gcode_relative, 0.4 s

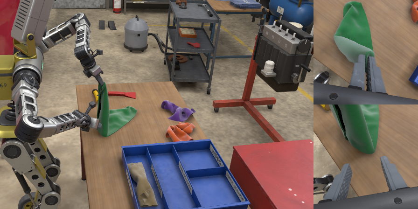R 343 -171 143, 39 68 -61, 87 -50 0, 50. L 393 -11 296, 45 21 -87, 43 -90 0, 5. Base. Camera 224 -1705 1130, 24 84 -49, 97 -23 7

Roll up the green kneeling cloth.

T2 G91 G1 X24.1 Y-4.3 Z-11.1 A0.3 B-0.3 C-2.2 S6.9
